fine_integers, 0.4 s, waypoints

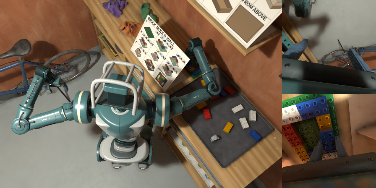R 474 -413 43, 1 1 -100, -56 83 0, 31. L 200 424 117, 0 0 -100, 0 100 0, 110. Base. Camera -377 -117 1320, 42 2 -91, 4 -100 0
47438,-41305,4338,-9160,29903,57,3063,19997,42356,11724,16,31374,-10,11000,0,0,0

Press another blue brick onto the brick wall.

47418,-41318,4333,-9051,29994,100,4562,20018,42355,11747,0,31416,0,11000,26,14,-4
